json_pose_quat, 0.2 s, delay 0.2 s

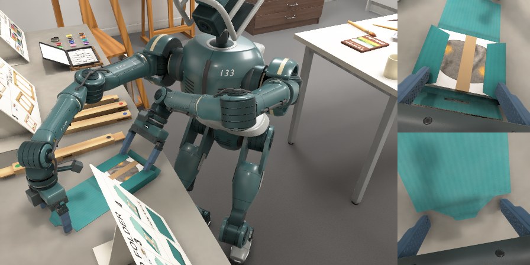R 646 -201 20, 2 -1 -100, 28 96 0, 110. L 382 -125 42, 66 -19 -72, -28 -96 0, 104. Base. Camera 1035 414 761, -72 -35 -60, -44 90 0
{"right": {"position": [0.646, -0.201, 0.020], "rotation": [0.009, 0.142, 0.990, -0.002], "gripper": 0.110}, "left": {"position": [0.382, -0.125, 0.042], "rotation": [0.053, 0.919, -0.130, 0.368], "gripper": 0.104}, "base": [0.000, 0.000, 0.000]}

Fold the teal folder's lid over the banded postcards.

{"right": {"position": [0.637, -0.199, 0.008], "rotation": [0.002, 0.141, 0.990, 0.000]}, "left": {"position": [0.383, -0.124, 0.036], "rotation": [0.051, 0.922, -0.131, 0.362]}}
